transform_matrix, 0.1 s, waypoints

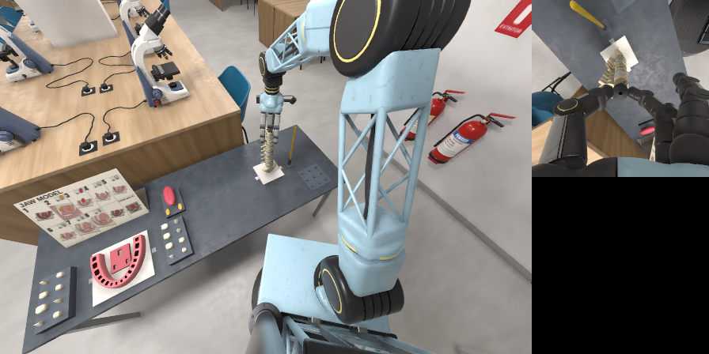R 683 300 412, 1 0 -100, -100 -6 -1, 21, tips 0 -23 175, 30 94 176, 0 21 178, -30 95 176. Camera 9 215 998, 54 9 -84, 16 -99 0
matrix: 0.057 -0.998 0.007 0.683 -0.998 -0.057 0.002 0.300 -0.001 -0.007 -1.000 0.412; gripper: 0.021; thumb: 0.000 -0.023 0.175; index: 0.030 0.094 0.176; middle: 0.000 0.021 0.178; ring: -0.030 0.095 0.176

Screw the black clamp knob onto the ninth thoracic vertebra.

matrix: 0.056 -0.998 0.008 0.682 -0.998 -0.056 -0.003 0.300 0.004 -0.008 -1.000 0.409; gripper: 0.007; thumb: 0.000 -0.011 0.171; middle: 0.000 0.003 0.171
